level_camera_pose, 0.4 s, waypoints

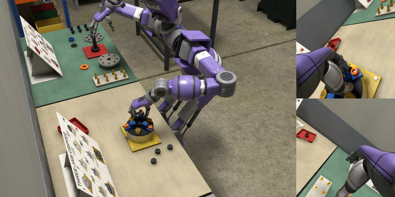R -266 879 1647, 0 100 0, -90 0 -43, 96, tips 15 -12 123, 21 106 124, 4 106 125, -13 107 122. L -63 1113 1215, 0 100 0, 99 0 -16, 34, tips 15 -22 125, 24 -71 125, 7 -70 125, -10 -40 65. Base. Camera 1211, -1 64 77, 100 2 0
R433720662500600500410500457096t500500500i500500500m500500500r500500500 L484778554500600500599500484034t500500500i500500500m500500500r500500500 B500500500

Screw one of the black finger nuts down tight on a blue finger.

L485770552500600500599500484035i500501500m500499501r500500501
